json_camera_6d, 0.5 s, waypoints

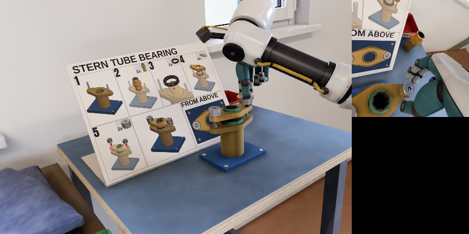R 175 -49 777, 9 93 35, 21 -36 91, 37, tips 15 21 125, 24 73 125, 6 73 125, -10 40 66, -21 39 59. Base. Camera 383, -9 -93 -34
{"arm": {"position": [0.175, -0.049, 0.777], "rotation": [-0.975, 0.009, 0.223, 0.206, -0.357, 0.911], "gripper": 0.037, "thumb": [0.015, 0.021, 0.125], "index": [0.024, 0.073, 0.125], "middle": [0.006, 0.073, 0.125], "ring": [-0.010, 0.040, 0.066], "little": [-0.021, 0.039, 0.059]}, "base": [0.000, 0.000, 0.000]}

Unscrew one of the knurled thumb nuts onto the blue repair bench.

{"arm": {"position": [0.175, -0.049, 0.777], "rotation": [-0.975, 0.010, 0.223, 0.205, -0.356, 0.912], "gripper": 0.007, "thumb": [0.015, 0.030, 0.125], "index": [0.024, 0.061, 0.126], "middle": [0.006, 0.064, 0.126], "ring": [-0.010, 0.040, 0.066], "little": [-0.021, 0.039, 0.059]}, "base": [0.000, 0.000, 0.000]}
